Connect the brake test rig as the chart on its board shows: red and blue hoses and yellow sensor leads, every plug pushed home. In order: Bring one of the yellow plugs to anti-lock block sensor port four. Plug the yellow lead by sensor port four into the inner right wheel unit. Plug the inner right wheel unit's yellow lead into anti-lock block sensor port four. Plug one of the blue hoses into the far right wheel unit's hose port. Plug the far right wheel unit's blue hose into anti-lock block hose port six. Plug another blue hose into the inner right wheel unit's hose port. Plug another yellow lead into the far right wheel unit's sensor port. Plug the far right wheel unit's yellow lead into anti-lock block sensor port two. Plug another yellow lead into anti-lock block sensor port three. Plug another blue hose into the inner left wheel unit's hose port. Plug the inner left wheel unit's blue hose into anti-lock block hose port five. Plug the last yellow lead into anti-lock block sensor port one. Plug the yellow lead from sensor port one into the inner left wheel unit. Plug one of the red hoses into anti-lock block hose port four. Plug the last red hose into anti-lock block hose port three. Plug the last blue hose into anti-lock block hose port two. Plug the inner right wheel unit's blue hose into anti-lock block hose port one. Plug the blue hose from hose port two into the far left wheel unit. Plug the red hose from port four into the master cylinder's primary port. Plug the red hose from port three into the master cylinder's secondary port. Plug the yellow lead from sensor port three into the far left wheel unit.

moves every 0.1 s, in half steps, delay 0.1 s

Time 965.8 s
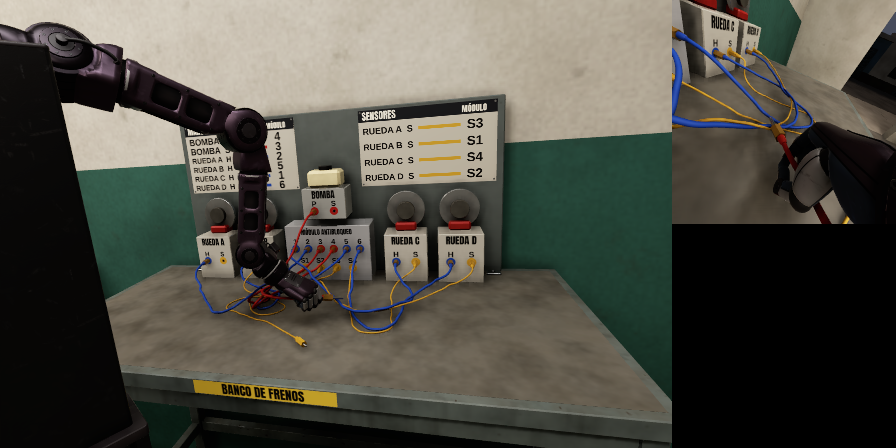C513 R479598459511594532594500467000t513535590i516542592m505538553r492536547l482535543e453492451

R487502491498508500500
R485500491498508500500
R485500493500506500500
R488502495500506500500
R490502495500508500500
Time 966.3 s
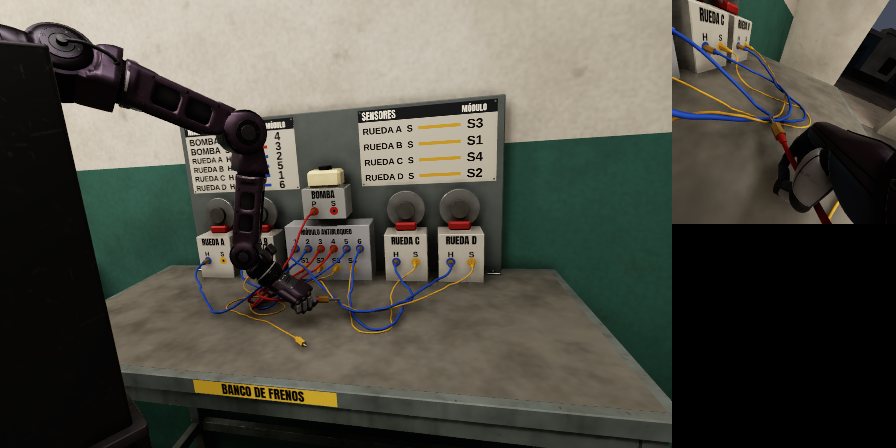C513 R476599458513594531592500461000t513535590i516542592m505538553r492536547l482535543e452493451

R489502493498508500500
R487502493498508500500
R487504493498508500500
R488504495500506500500
R490504495500506500500
